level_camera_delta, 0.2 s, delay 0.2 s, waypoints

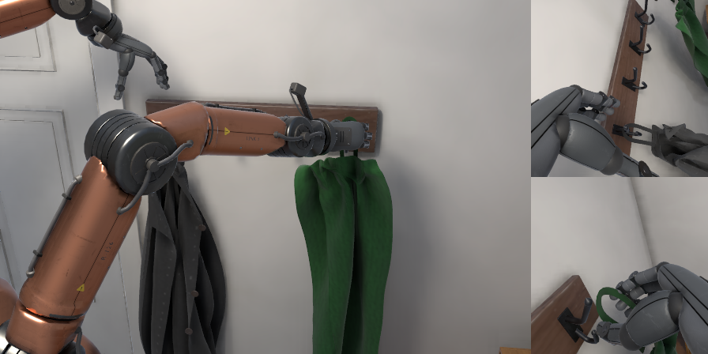R 159 457 1083, 10 37 92, 99 0 -11, 25, tips 11 20 104, 17 60 105, 3 56 104, -11 56 102. L -236 372 1084, 0 100 0, -78 0 -62, 81, tips 13 10 103, 18 -89 104, 3 -89 105, -11 -90 102. Camera 2098, 0 46 89, 100 0 0

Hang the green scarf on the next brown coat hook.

R500499494500500500485t500503499i500497500m500501500r500498499 L500500499
